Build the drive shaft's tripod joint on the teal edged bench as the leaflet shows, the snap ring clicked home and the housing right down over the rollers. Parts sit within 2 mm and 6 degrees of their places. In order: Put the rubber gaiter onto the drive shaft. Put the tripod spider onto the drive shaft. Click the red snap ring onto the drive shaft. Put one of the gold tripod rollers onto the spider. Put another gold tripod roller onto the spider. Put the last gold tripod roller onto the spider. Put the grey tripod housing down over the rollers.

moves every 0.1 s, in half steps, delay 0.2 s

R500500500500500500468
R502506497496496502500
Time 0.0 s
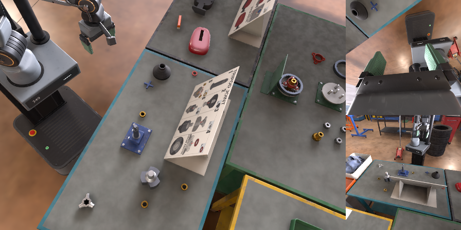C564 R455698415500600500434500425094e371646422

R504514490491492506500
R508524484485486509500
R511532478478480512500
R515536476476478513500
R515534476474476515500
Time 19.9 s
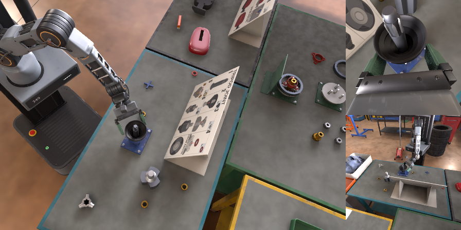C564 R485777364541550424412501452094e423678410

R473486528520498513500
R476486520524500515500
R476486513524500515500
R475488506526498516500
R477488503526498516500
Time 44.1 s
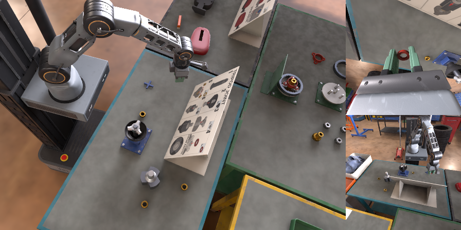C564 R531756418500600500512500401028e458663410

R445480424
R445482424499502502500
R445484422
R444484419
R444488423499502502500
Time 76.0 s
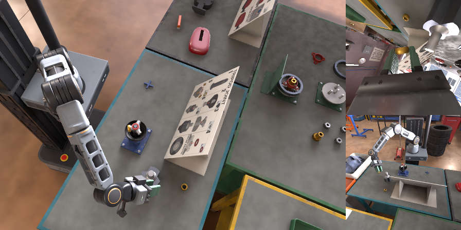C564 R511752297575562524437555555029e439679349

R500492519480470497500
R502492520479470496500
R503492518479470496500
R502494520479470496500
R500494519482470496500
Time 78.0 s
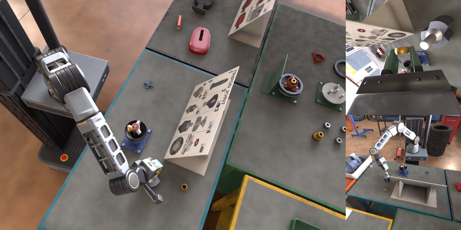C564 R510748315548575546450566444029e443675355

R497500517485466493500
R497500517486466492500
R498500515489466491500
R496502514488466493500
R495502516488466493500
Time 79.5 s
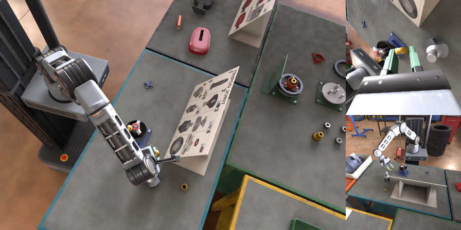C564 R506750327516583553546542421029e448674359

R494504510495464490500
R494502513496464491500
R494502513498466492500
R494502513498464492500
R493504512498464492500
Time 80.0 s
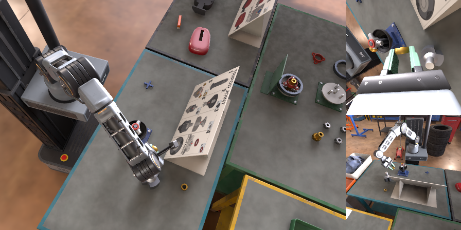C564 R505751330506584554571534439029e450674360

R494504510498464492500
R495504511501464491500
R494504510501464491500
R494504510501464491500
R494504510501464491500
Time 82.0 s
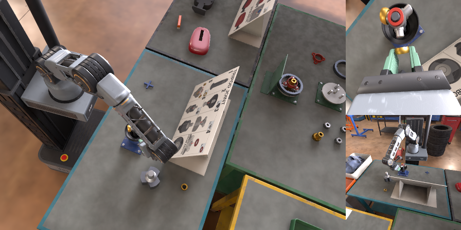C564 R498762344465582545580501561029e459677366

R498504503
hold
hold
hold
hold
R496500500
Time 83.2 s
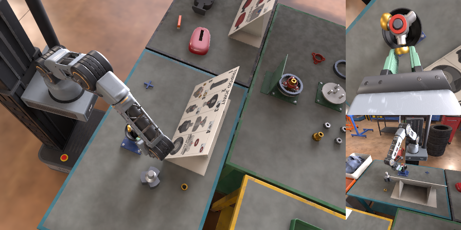C564 R496764347464582545578500562029e458675368

R498500503
R498500503
R496500502
R496498502
R498500503
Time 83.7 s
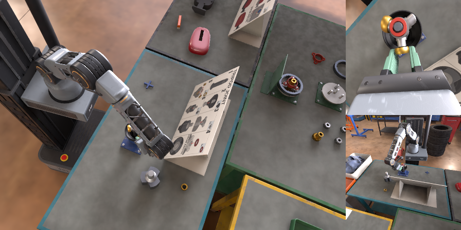C564 R495764347464582545578500562029e458675368

R497500505
R495500504
R495500504
hold
R496498502
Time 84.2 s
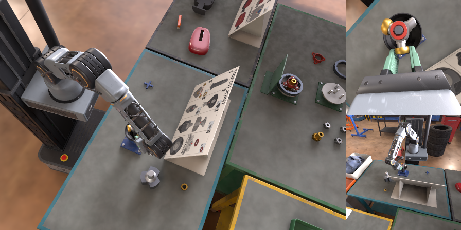C564 R494764348464582545578500562029e457674369

R496498502
R496500502
R496500502
R496500502
hold
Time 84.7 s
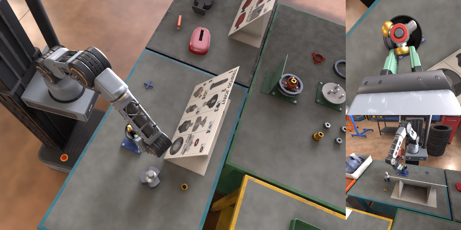C564 R494764349465582545579500562029e457673369

R497500501
hold
hold
R497500501
hold
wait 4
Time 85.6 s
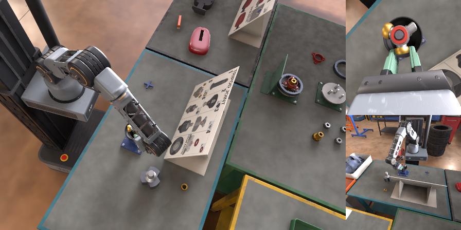C564 R493764350465582545579500562029e456673369

R497500501500498500514
R499500502500498500511
hold
hold
hold
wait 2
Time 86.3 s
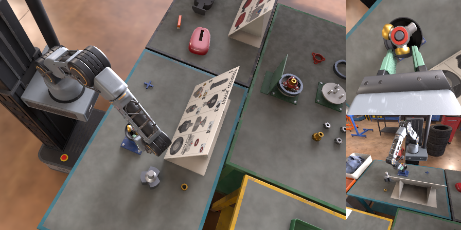C564 R493764350464582544578500562040e456673370

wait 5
R502492497
R503484495
R504474493
R505470491499502502500
R506470483498510503500
R506474475495518504500
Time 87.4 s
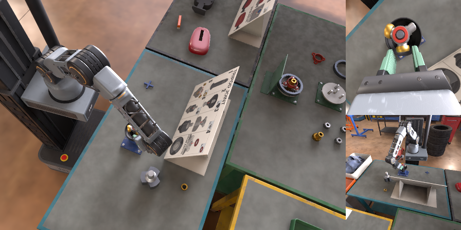C564 R494760349464582544578500563040e456672370

R507482476491526506500
R511488478489534510500
R511492481489536510500
R512494484490536508500
R511494486492536509500
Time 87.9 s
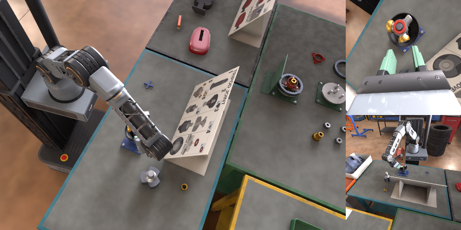C564 R496754343469583546589508545040e454672368

R513496487491534511500
R513498487491534511500
R512498488492536509500
R512498488494538510500
R512498488494536510500
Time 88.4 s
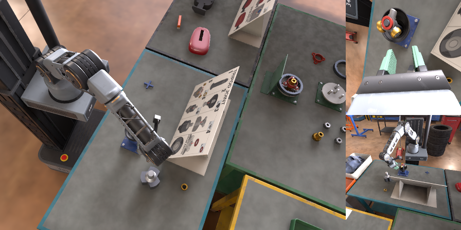C564 R499753339477585548597520512040e454673366

R512500488494536510500
R512500488494536510500
R515498488496536510500
R515498488496536510500
R513500489496536510500
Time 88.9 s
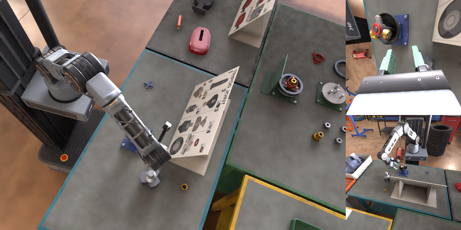C564 R502752336486586549592529476040e453674364

R512500488498536511500
R512500488498536511500
R512500488498536511500
R513500489498536511500
R515500488500536512500
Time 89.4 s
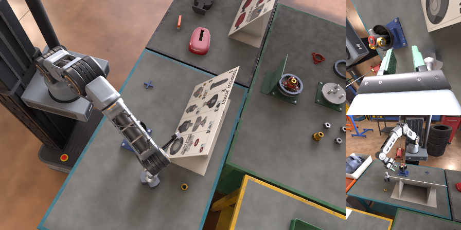C564 R506752333495586550575537445040e453675362

R512500488500536512500
R511500490501534510500
R508498495501522506500
hold
hold
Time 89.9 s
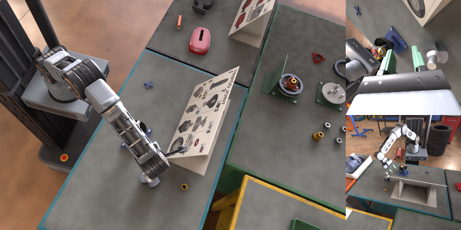C564 R509752330503586551547544423040e453677361

hold
R504500493500514504500
R510502487501530510500
R513502487503538511500
R515500488504538509500
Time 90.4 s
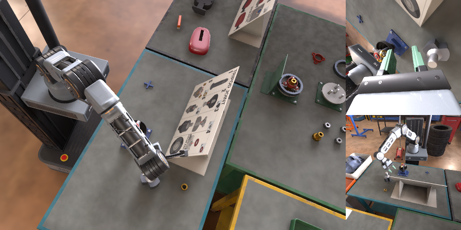C564 R510752329505586550537545419040e453677360

R513500489504536509500
R513502489504536512500
R515502488505536510500
R515502488505536510500
R513500487505536510500
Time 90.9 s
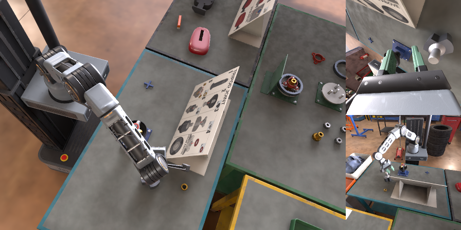C564 R514752326514585550501550414040e453679359

R513502487505536510500
R513502487508536510500
R512502488508536510500
R513502487508536510500
R513500487510536511500
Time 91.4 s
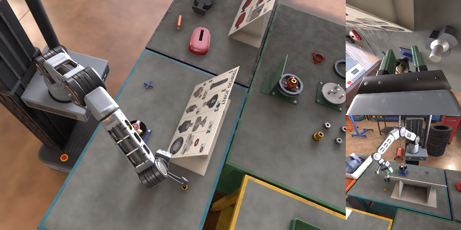C564 R518753323523584549467554423040e453681357

R513502487510536511500
R513504487511534509500
R513502487511534509500
R513502487511534509500
R513502489511536509500
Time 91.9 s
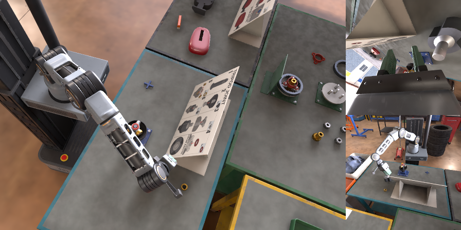C564 R522753319531582548438556445040e454684355

R512504488511536509500
R513504487514534508500
R514504485514534508500
R515504488514534508500
R513504489514534508500
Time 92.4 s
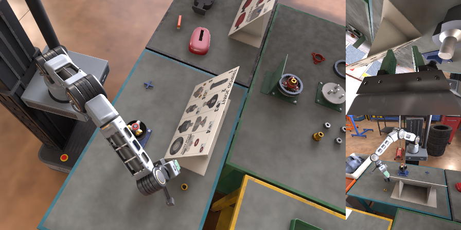C564 R526754315540580545419554476040e454686353

R513504487515534509500
R511504486516534508500
R511506486516534508500
R513508487516534508500
R515510488516532508500
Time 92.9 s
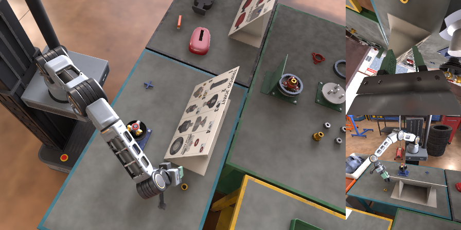C564 R530755312547577542413547512040e454689352

R515508488516532508500
R513508489517534506500
R513510489517532506500
R515512488519532507500
R516514489519532507500
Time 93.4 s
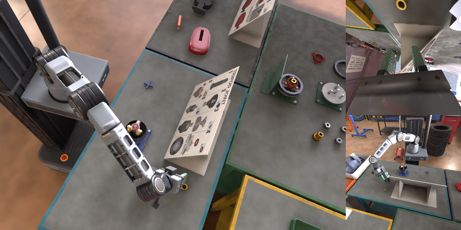C564 R534758308555574538419536546040e455692350

R515516491520532505500
R515516491520532505500
R516522489520532505500
R520526491520530505500
R523536493522530506500
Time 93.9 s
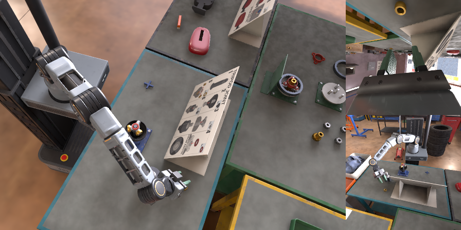C564 R538762305562571534436519574040e456696349

R523544493520530505500
R520552498516524505500
R514554504510516504500
R510548506504508500500
R506536506
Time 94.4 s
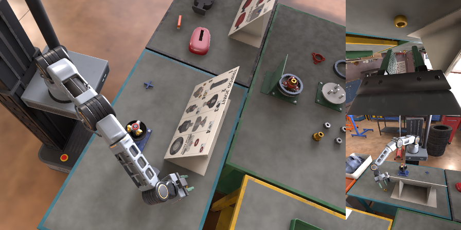C564 R544774304566569531457501590040e459706347

R502518504500500500500
R499506502
hold
hold
hold
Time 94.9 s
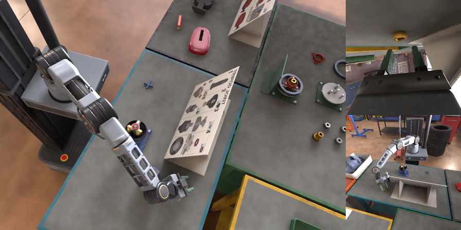C564 R545780305567568530459500591040e460711347

R500502500
R502506501
R502510501
R500510500
R500510500
R500512500
R502512501
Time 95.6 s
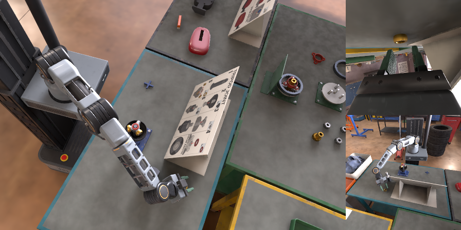C564 R545782305567568530459500591040e460712347

R500510500
R499510502
R499512502
R500512500
R500508500
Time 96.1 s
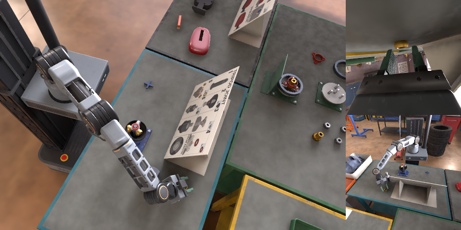C564 R545785305567568530459500591040e461714347

R500506500
hold
hold
hold
hold
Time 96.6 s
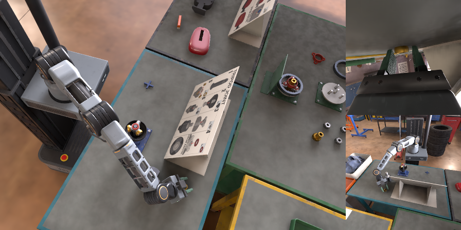C564 R545787305567568530459500591040e461716347

hold
R502500501500500500460
R503500499
R503500499
hold
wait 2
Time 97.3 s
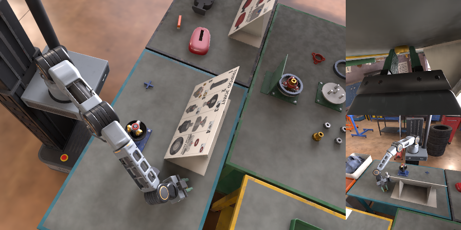C564 R545787305567568530459500591029e461717347

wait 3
R498490499
R498476496
R495460492
R493448493499498502500
R489434495498496503500
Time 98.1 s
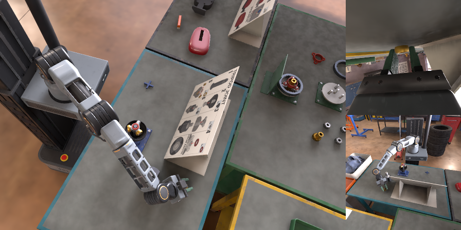C564 R545784304567568530459500591029e461715347

R483424497496494507500
R477424507494492510500
R471426517494490513500
R464432532493486519500
R462440543491484523500
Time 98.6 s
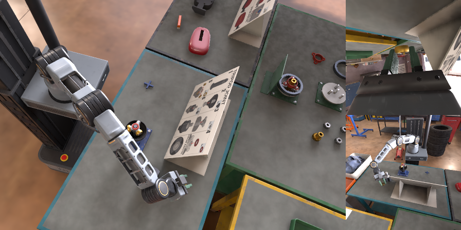C564 R540765305561573531454501589029e458701349

R464450551492484525500
R465460554489484529500
R464472555489484529500
R464480558489486529500
R463484560489486529500
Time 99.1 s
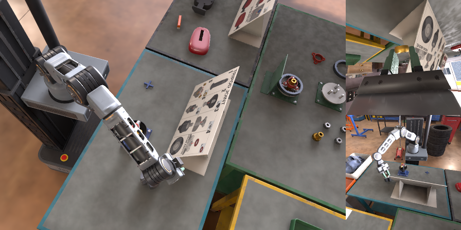C564 R530751317538587530442497582029e455681358

R463486557488486528500
R463490557488486528500
R463494557488486528500
R464496555485486528500
R465496554483486527500
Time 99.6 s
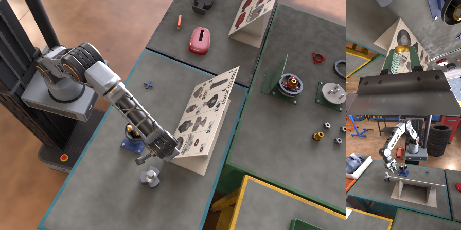C564 R520747333511597523434490574029e452669370

R464496551483486525500
R465498549483486525500
R467498546481486523500
R469500542479486522500
R470502541479486520500
